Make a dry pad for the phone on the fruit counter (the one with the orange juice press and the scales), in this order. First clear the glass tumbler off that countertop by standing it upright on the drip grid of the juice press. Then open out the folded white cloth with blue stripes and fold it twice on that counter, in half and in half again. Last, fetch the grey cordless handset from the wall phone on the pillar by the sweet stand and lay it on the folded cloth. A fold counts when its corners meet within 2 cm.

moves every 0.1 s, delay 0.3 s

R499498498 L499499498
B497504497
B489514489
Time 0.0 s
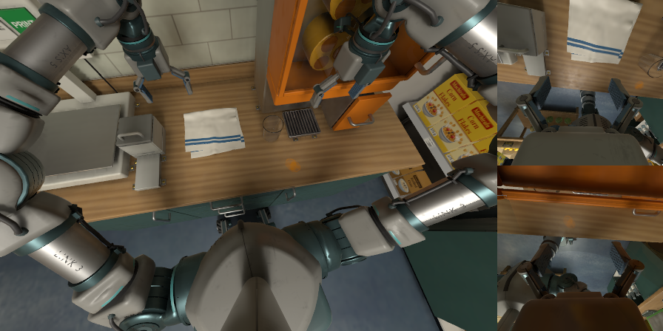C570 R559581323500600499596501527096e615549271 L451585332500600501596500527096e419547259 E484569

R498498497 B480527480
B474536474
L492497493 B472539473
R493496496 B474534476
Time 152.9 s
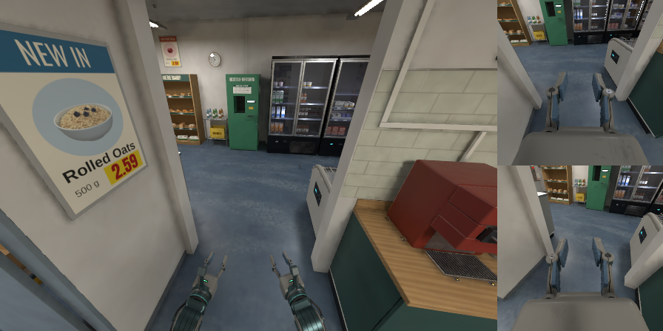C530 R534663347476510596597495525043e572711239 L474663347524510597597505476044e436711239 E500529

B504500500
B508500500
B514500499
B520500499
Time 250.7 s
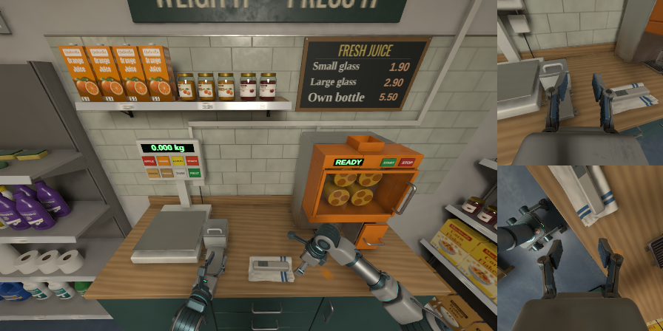C529 R556671345478596514553499585063e622650287 L474663347524510597597505476044e436711240 E500528

hold
hold
hold
hold
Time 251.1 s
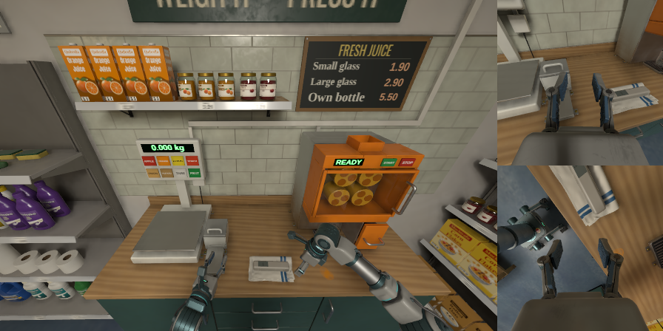C529 R556671345478597514553500585063e622649287 L474663347524510597597505476044e436711240 E500529

hold
hold
hold
hold
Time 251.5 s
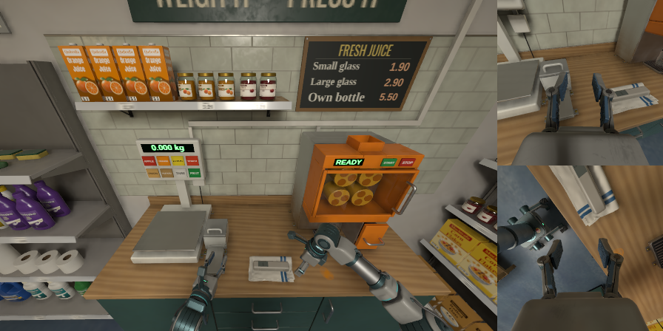C529 R557671345478597513553500585063e622649287 L474663347524510597597505476044e436711240 E500528

hold
hold
hold
hold
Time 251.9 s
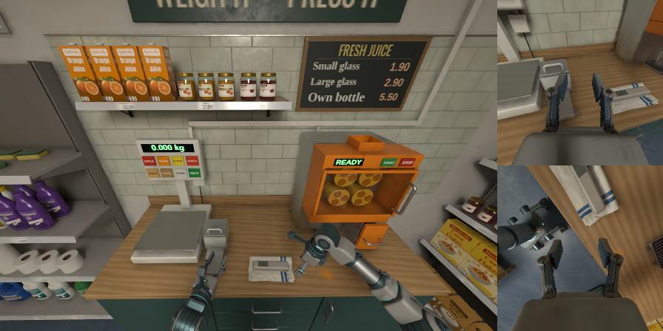C529 R557671345478597513553500585063e622649287 L474663347524510597597505476044e436711240 E500528

done
